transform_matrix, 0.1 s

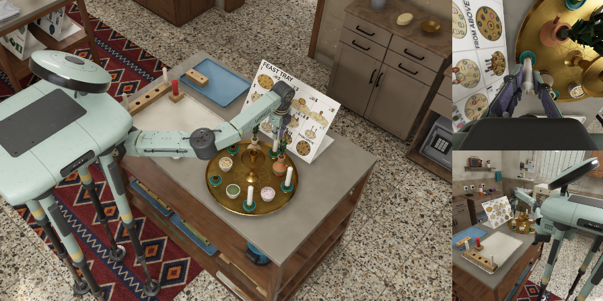R 748 -390 947, 0 0 -100, -100 -4 0, 18. Base. Camera -315 -1086 2377, 46 43 -78, 69 -73 1
matrix: 0.044 -0.999 0.002 0.748 -0.999 -0.044 0.001 -0.390 -0.001 -0.002 -1.000 0.947; gripper: 0.018
base: 0.000 0.000 0.000

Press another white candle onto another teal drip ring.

matrix: 0.046 -0.999 0.001 0.748 -0.999 -0.046 0.003 -0.390 -0.003 -0.001 -1.000 0.941; gripper: 0.010
